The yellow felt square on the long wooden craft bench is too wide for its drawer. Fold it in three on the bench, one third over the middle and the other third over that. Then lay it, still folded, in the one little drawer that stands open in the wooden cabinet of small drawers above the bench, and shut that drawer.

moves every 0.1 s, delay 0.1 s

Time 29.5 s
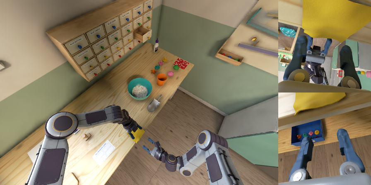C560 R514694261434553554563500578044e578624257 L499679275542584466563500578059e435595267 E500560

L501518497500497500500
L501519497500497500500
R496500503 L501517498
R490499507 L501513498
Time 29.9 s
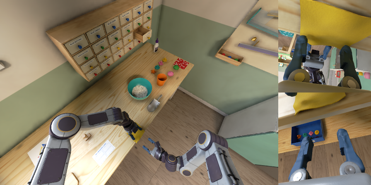C560 R514694261434553554563500578044e578624257 L499685274543584467560500580059e436598267 E500560

R482498513 L502507499500501500500
R478496517 L502503499500502500500
R480489515 L502502499500503500500
R486481511 L503502498500503500500
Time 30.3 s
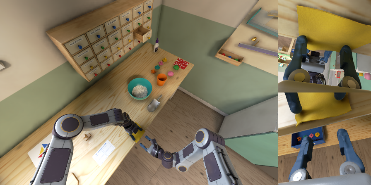C560 R508694266434553554563500578044e575622259 L499687273543584466561500579059e437600267 E500560

R490477508
R491478507
R491482507
R491486506
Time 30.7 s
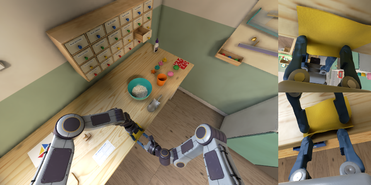C560 R504686269434553554563500577044e573616262 L500687273543584466563500578059e438600267 E500560

R494491504
hold
hold
hold
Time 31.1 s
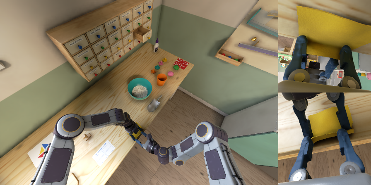C560 R502683270434553554563500578044e572613264 L500687273543584466563500578059e438600267 E500560

L498498501
L494495504
L487494511
R499500501 L482495516
R496499504 L484501515
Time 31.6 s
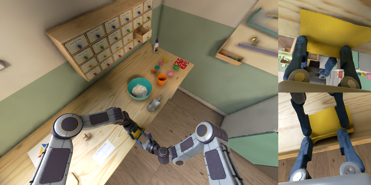C560 R502683270434553554563500578044e572612264 L497686275543584466563500578059e437599267 E500560

R492498507 L490506509
R489498509 L496507504
R488500510
R489504509
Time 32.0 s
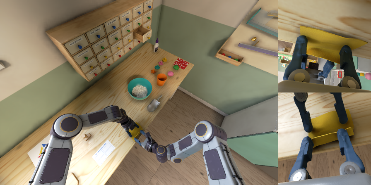C560 R499683272434553554563500577044e571611264 L494687278543584465563500578059e437599267 E500560

R492507506
R496506503
hold
hold
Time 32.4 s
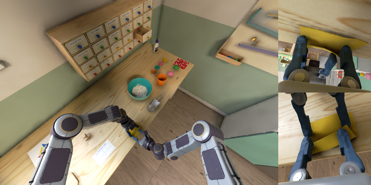C560 R497685274434553554563500577044e569612265 L494687278543584465563500578059e437599267 E500560

hold
R501500500500502500500
R502501501500505500500
R503501501500507500500
R503501501500509500500e501511496
R503501501500509500500
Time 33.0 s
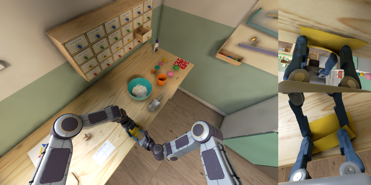C560 R497685275437553557567500575044e568613264 L494687278543584465563500578059e437599267 E500560

R503501501500509500500
R503501501500508500500
R503501501500507500500
R501500500500505500500
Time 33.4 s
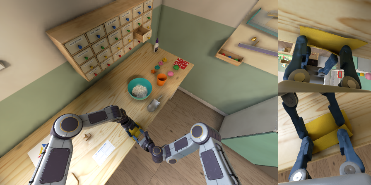C560 R498685275443553563574500567044e568616263 L494687278543584465563500578059e437599267 E500560

R500500500
hold
R500500500
hold
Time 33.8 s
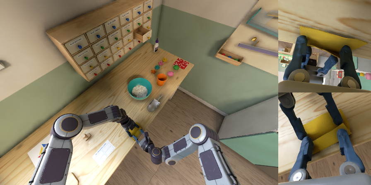C560 R499685275446553565577500564044e568618263 L494687278543584465563500578059e437599267 E500560

hold
R500501500
R500502500
hold
R500502500
R500502500
R500501500500500500497
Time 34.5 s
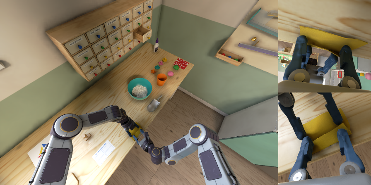C560 R499686275446553565577500564044e568618263 L494687278543584465563500578059e437599267 E500560

R500497500
R500493500500500500490
R500493500500499500500
R500495500500498500490
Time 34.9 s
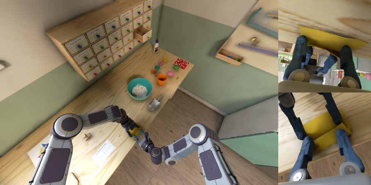C560 R499685275446553565577500564037e568618263 L494687278543584465563500578059e437599267 E500560

R500498501500497500490
R500500501500497500490
R500501501500497500490
R500502501500497500500
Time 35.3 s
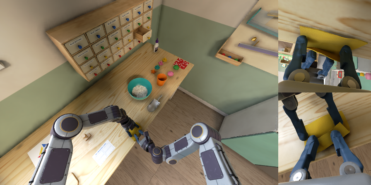C560 R499684275444553564575500566020e569616264 L494687278543584465563500578059e437599267 E500560

R499504501500497500497
R499505501
R499505500
R500503500500499500500
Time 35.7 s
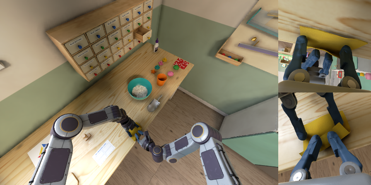C560 R498685276442553562573500569011e569615264 L494687278543584465563500578059e437599267 E500560

R500501500
hold
R500500500500500500503
R500500500500500500503
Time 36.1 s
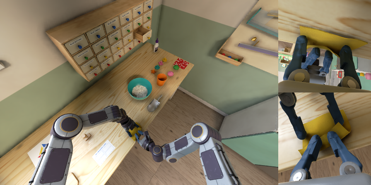C560 R498686276441553561572500569011e569616264 L494687278543584465563500578059e437599267 E500560

hold
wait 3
R501500500
R502500501500499500500 L500500500500500500503
R502501502 L499496501
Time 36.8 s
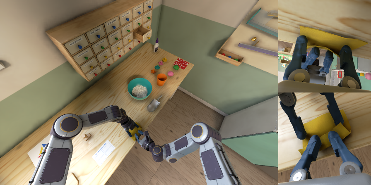C560 R499686276441553561572500569014e569616264 L494687278543584465563500578059e437599267 E500560

R502501502500498500500 L499490501499500499504
R501501501500499500500 L501483500498498498500
L504480498497496496504
L511484493497492495500
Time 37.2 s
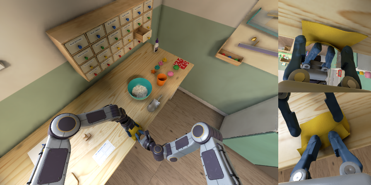C560 R499686276440553560571500570014e569615264 L494684278544583465562500578065e436598267 E500560

L517491489497489495500
L518500488498488497500
L515507490499490500500
L509510494501495502500
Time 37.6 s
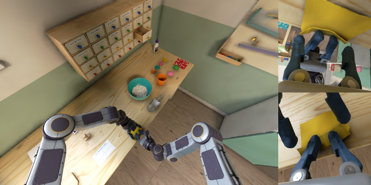C560 R499686276440553560571500570014e569615264 L499681275552579468552500585068e431598266 E500560

L504511496502500502500
L501510499502505502500
L499509500501508502500
L499508500501511502500
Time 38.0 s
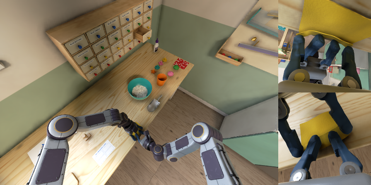C560 R499686276440553560571500570014e569615264 L501685274550581469553500585068e433600266 E500560

L499507500501511502500
L499506500501510502500
L499505500501509501500
hold
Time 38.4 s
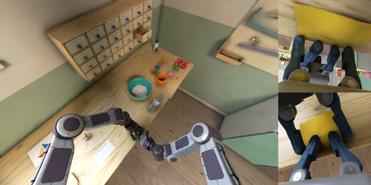C560 R499686276440553560571500570014e569615264 L500687274544582464563500578068e438600267 E500560

hold
R500500500
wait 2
R502497498
R505493495 L500502500500500501500
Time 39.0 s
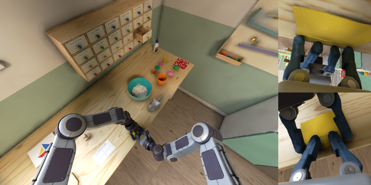C560 R499686276440553560571500570014e569615264 L500687274543583463566500576068e440600267 E500560

R512492489500499500500 L500502500502500503500
R518493484500498500504e513500497 L500502500504500505500
R525496477500496500500e518505493 L500503499508500509500e506495501
R528500474500496500514 L500503500511500512500
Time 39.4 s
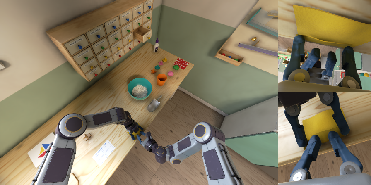C560 R502684273440553560570500571014e572614264 L500687274541584465566500575068e441599267 E500560

R525507475500495500500 L500503499513500515500
R519515480501496500519 L500503500514500516500
R513522485501496500500 L500503500514500517500
R509525488500496500510 L499503500514500517500
